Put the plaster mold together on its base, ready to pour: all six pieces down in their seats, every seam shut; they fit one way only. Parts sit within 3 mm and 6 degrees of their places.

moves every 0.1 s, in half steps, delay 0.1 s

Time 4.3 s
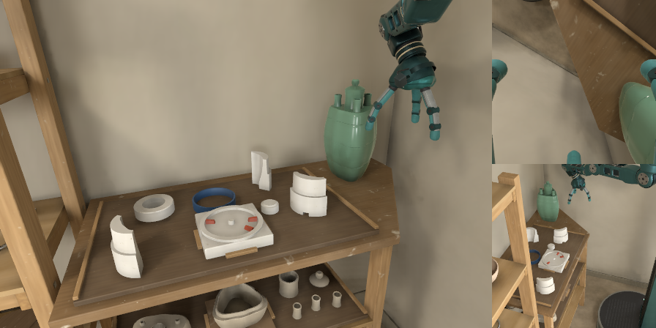C522 R595557438500600500468500595148t500416653i573542653m427542653e577480393

hold
R486500502500496500500t500505500i496498500m504498500
R464500509500492500500i495497500m505497500
R436500514500486500500t500510500i491495500m509495500
R411502516500482500500t500510500i490495500m510494500
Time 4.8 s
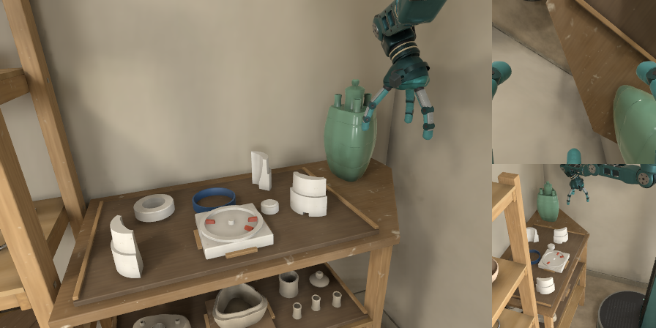C522 R590557439500600500464500593141t500421653i568539653m432539653e575480393

R394502516500478500500t500509500i491495500m509495500
R388502510500476500500t500506500i491495500m509495500
R387502504500476500500t500505500i491495500m509495500
R390498501500476500500t500506500i491495500m509495500
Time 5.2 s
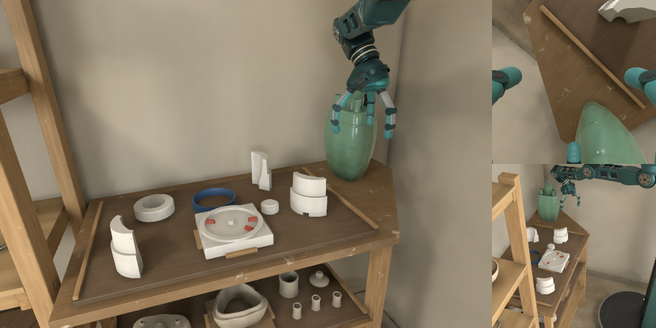C522 R568557442500600500449500586117t500432653i557533653m443533653e562480394

R392498498500476500500t500507500i491495500m509495500
R390496494500474500500t500508500i490494500m510494500
R393496489499476502500t500508500i490494500m510494500
R398496485499478502500t500508500i491495500m509495500
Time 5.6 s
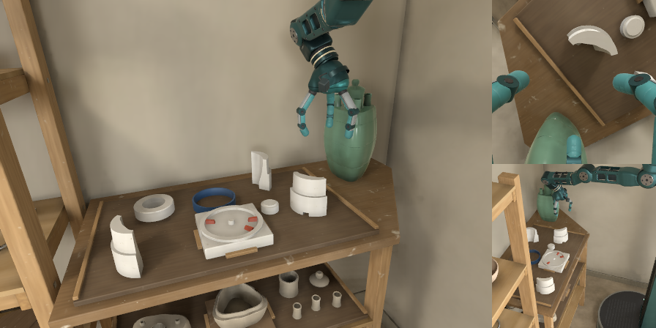C522 R544557441501600500434501575094t500440653i546526653m454526653e547479393

R415498482500480500500t500508500i496498500m504498500
R435498484502484501500t500508500i497498500m503498500
R461498490t500509500
R483500496t500503500i493496499m507496499
